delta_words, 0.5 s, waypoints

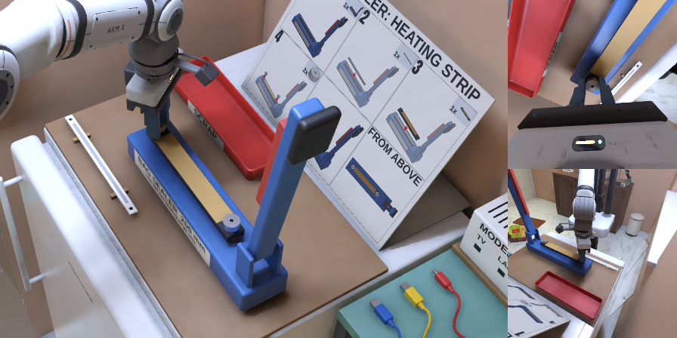R -98 976 934, 0 100 0, -33 0 -94, 25. Base. Camera 1077, 4 76 65, 100 -6 0

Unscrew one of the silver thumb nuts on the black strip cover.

R right 0 ccw 61 close 25 B500500500
